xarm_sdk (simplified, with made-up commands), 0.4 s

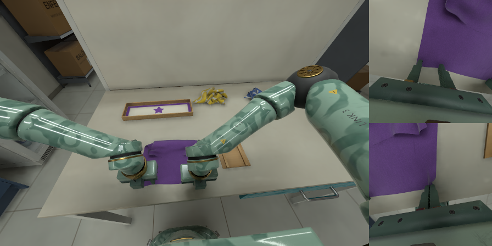R 307 -65 813, 0 0 -100, 0 -100 0, 2. L 324 120 819, 0 0 -100, 0 -100 0, 40. Base. Head -6 49. Camera 169 -8 1310, 66 -6 -75, -10 -100 0
right.set_servo_cartesian([306.7, -65.0, 813.2, -180.0, -0.1, 0.0])
right.set_gripper_position(12)
left.set_servo_cartesian([324.4, 120.2, 819.2, 179.9, 0.2, -0.1])
left.set_gripper_position(312)
base.move(0.0, 0.0, 0.0)
head.move(-5.6, 48.7)

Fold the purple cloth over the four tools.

right.set_servo_cartesian([306.8, -65.0, 810.8, -180.0, -0.1, 0.0])
right.set_gripper_position(15)
left.set_servo_cartesian([325.3, 129.2, 814.0, 179.8, 0.2, 0.2])
base.move(0.0, 0.1, 0.0)
